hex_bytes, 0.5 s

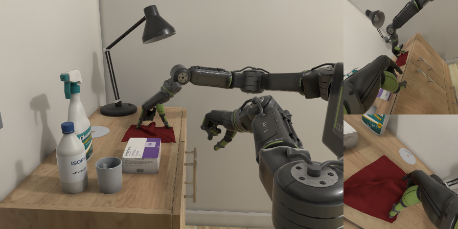R -74 393 1038, -1 100 -4, -100 -1 -5, 71, tips 15 -13 122, 15 104 124, 6 43 74, -10 40 66, -21 39 59. L 120 334 763, -32 89 31, 37 42 -83, 12, tips 15 -28 124, 15 -66 125, 6 -43 74, -10 -41 66, -21 -39 60. Camera 405, 0 32 95, 100 0 0

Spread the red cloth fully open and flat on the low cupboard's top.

7FA7B07CD6A47FA7F25967FD8348158027BD81F800800800800800800800800800800800800800800800E00800800800800800800800800800800800800800800800
